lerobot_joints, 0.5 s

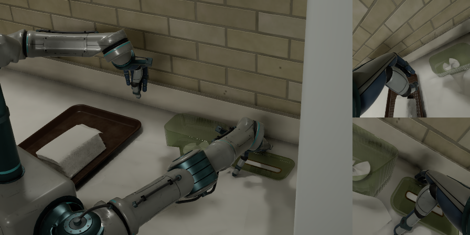R joints 95 9 48 38 -30 -37 13, 764 -66 5, -4 24 -97, 98 21 1, 93, tips 15 -29 113, 21 119 109, 4 121 113, -12 121 110, -29 116 87. L joints 140 39 53 99 63 91 -127, 589 185 241, 0 0 -100, -88 -47 0, 22, tips 15 -29 121, 21 -66 123, 4 -66 122, -13 -67 119, -28 -68 108. Torso joints 780. Camera -380 -960 1079, 59 61 -53, 69 -72 -6
{"right_j1.pos": 95.3, "right_j2.pos": 9.5, "right_j3.pos": 47.6, "right_j4.pos": 37.7, "right_j5.pos": -30.5, "right_j6.pos": -36.8, "right_j7.pos": 13.4, "right_grip.pos": 100, "right_thumb_x.pos": 14.9, "right_thumb_y.pos": -28.6, "right_thumb_z.pos": 113.3, "right_index_x.pos": 21.1, "right_index_y.pos": 118.5, "right_index_z.pos": 109.3, "right_middle_x.pos": 4.0, "right_middle_y.pos": 121.2, "right_middle_z.pos": 113.2, "right_ring_x.pos": -12.4, "right_ring_y.pos": 121.0, "right_ring_z.pos": 109.6, "right_little_x.pos": -29.1, "right_little_y.pos": 115.8, "right_little_z.pos": 86.7, "left_j1.pos": 140.4, "left_j2.pos": 38.9, "left_j3.pos": 52.7, "left_j4.pos": 98.8, "left_j5.pos": 63.1, "left_j6.pos": 90.6, "left_j7.pos": -127.0, "left_grip.pos": 24, "left_thumb_x.pos": 15.2, "left_thumb_y.pos": -28.7, "left_thumb_z.pos": 121.5, "left_index_x.pos": 21.2, "left_index_y.pos": -66.1, "left_index_z.pos": 122.8, "left_middle_x.pos": 4.2, "left_middle_y.pos": -66.1, "left_middle_z.pos": 122.5, "left_ring_x.pos": -12.6, "left_ring_y.pos": -66.6, "left_ring_z.pos": 119.4, "left_little_x.pos": -28.0, "left_little_y.pos": -68.0, "left_little_z.pos": 107.9, "t1.pos": 780.3}

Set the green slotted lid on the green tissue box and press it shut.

{"right_j1.pos": 96.9, "right_j2.pos": 10.0, "right_j3.pos": 47.1, "right_j4.pos": 39.2, "right_j5.pos": -30.3, "right_j6.pos": -37.2, "right_j7.pos": 14.3, "right_grip.pos": 100, "right_thumb_x.pos": 14.8, "right_thumb_y.pos": -24.4, "right_thumb_z.pos": 115.6, "right_index_x.pos": 21.0, "right_index_y.pos": 118.7, "right_index_z.pos": 109.2, "right_middle_x.pos": 4.0, "right_middle_y.pos": 120.3, "right_middle_z.pos": 113.1, "right_ring_x.pos": -12.5, "right_ring_y.pos": 121.4, "right_ring_z.pos": 109.2, "right_little_x.pos": -29.0, "right_little_y.pos": 115.8, "right_little_z.pos": 86.6, "left_j1.pos": 140.5, "left_j2.pos": 38.9, "left_j3.pos": 52.7, "left_j4.pos": 98.9, "left_j5.pos": 63.1, "left_j6.pos": 90.6, "left_j7.pos": -127.0, "left_grip.pos": 24, "left_thumb_x.pos": 15.3, "left_thumb_y.pos": -28.7, "left_thumb_z.pos": 121.5, "left_index_x.pos": 21.2, "left_index_y.pos": -66.1, "left_index_z.pos": 122.9, "left_middle_x.pos": 4.3, "left_middle_y.pos": -66.2, "left_middle_z.pos": 122.4, "left_ring_x.pos": -12.5, "left_ring_y.pos": -66.5, "left_ring_z.pos": 119.0, "left_little_x.pos": -28.0, "left_little_y.pos": -68.0, "left_little_z.pos": 107.9, "t1.pos": 780.1}
